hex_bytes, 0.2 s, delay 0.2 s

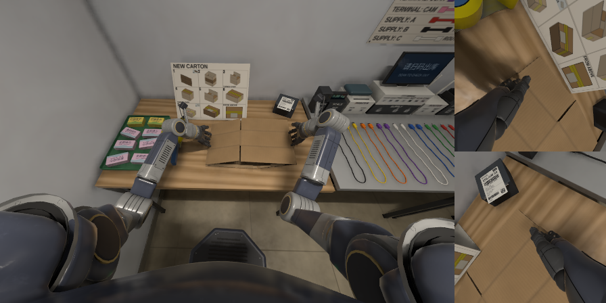R 243 531 469, -79 52 32, 61 70 36, 32, tips 56 104 74, 26 141 100, 5 160 93, -18 152 88, -40 123 86. L -38 557 489, 95 25 21, 32 -85 -41, 33, tips 55 -104 74, 27 -144 97, 4 -161 92, -17 -153 87, -40 -123 85. Base. Head 3 56. Camera 1436, 0 83 56, 100 0 0

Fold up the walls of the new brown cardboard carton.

8367987E97087927C2D608008008008008008008008008007F37F880680080080082A7EE76E800800800D3880080080080080080080080C80E7F28067FD800800800800800800800800
